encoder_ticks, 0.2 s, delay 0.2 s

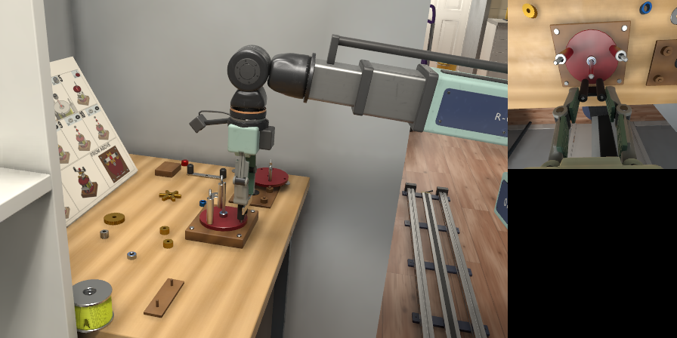R joints 1 96 78 60 0 -96 7, 646 -6 86, 0 0 -100, -14 -99 0, 38. Torso joints 620. Base. Camera 557 847 466, 8 -93 -36, -99 -10 4
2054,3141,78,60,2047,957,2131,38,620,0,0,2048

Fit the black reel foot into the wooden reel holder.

2054,3132,78,60,2050,966,2131,30,620,0,0,2048
